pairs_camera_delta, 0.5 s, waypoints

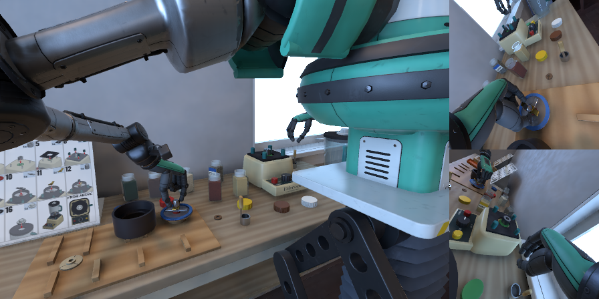R 311 -46 958, -23 94 25, -97 -24 0, 10, tips 15 35 124, 21 59 125, 4 60 125, -12 60 122, -27 62 109. L -140 143 625, 3 97 23, -59 20 -78, 17, tips 15 -24 124, 15 -69 126, 6 -44 74, -10 -41 66, -21 -39 60. Base. Camera 343, -3 -97 -24

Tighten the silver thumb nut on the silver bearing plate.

R: position x=+0 y=+0 z=+0 grip=+1 thumb thumb_x=+0 thumb_y=+0 thumb_z=+0 index index_x=+0 index_y=+0 index_z=+0 middle middle_x=+0 middle_y=+0 middle_z=+0 ring ring_x=+0 ring_y=+0 ring_z=+0 little little_x=+0 little_y=+0 little_z=+0 | L: position x=+1 y=-1 z=+0 rotation rx=-0.7 ry=-28.5 rz=-6.6 grip=-1 thumb thumb_x=+0 thumb_y=+0 thumb_z=+0 index index_x=+0 index_y=+0 index_z=+0 middle middle_x=-1 middle_y=+0 middle_z=+0 ring ring_x=+0 ring_y=+0 ring_z=+0 little little_x=+0 little_y=+0 little_z=+0 | base forward=+0 left=+0 turn_left=+0.0
